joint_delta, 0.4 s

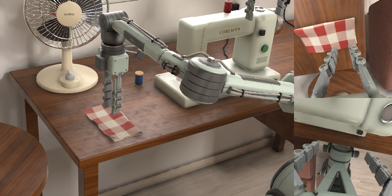R joints 133 11 -100 79 -49 98 -113, 479 39 1030, 0 0 -100, 0 -100 0, 116. L joints -21 106 23 80 104 -94 -91, 468 588 853, -1 0 -100, -100 -4 1, 31. Torso joints 223. Camera -593 1158 1533, 74 -48 -48, -52 -85 5

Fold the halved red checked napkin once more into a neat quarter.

R500500500500501500500500 L383591543448581563506518
